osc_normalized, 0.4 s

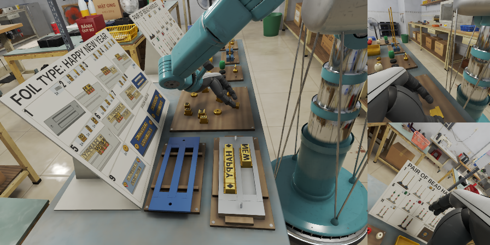R 464 -89 320, 0 0 -100, 100 0 0, 96, tips 15 -12 123, 21 106 124, 4 106 125. L 309 215 26, -67 -8 -74, -12 99 0, 15, tips 15 -25 124, 15 -68 126, 6 -43 74. Base. Camera 170 822 379, 38 -73 -56, -92 -38 -13

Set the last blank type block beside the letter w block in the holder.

[0.000, 0.000, 0.000, 0.000, 0.000, 0.000, -1.00, 0.000, 0.000, 0.000, 0.000, 0.000, 0.000, 0.000, 0.000, 0.000, -0.001, -0.005, -0.055, 0.000, 0.000, 0.000, 0.68, 0.000, 0.000, 0.000, 0.000, 0.000, 0.000, 0.000, 0.000, 0.000, 0.000, 0.000, 0.000]
